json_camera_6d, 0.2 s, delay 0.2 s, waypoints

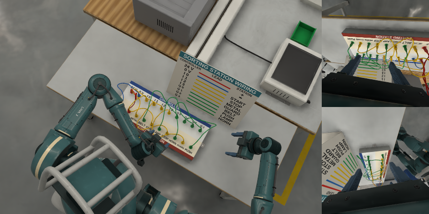R 312 164 1277, -49 6 87, -36 89 -27, 79. L -6 146 1325, 35 -13 93, -74 -65 19, 80. Base. Camera 1511, 1 -28 -96
{"right": {"position": [0.312, 0.164, 1.277], "rotation": [0.793, 0.446, 0.414, -0.361, 0.893, -0.269], "gripper": 0.079}, "left": {"position": [-0.006, 0.146, 1.325], "rotation": [-0.578, 0.750, 0.321, -0.738, -0.649, 0.186], "gripper": 0.080}, "base": [0.000, 0.000, 0.000]}

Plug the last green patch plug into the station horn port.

{"right": {"position": [0.343, 0.200, 1.250], "rotation": [0.792, 0.449, 0.413, -0.362, 0.891, -0.273], "gripper": 0.110}, "left": {"position": [-0.037, 0.129, 1.278], "rotation": [-0.603, 0.751, 0.268, -0.732, -0.655, 0.188], "gripper": 0.110}, "base": [0.000, 0.000, 0.000]}
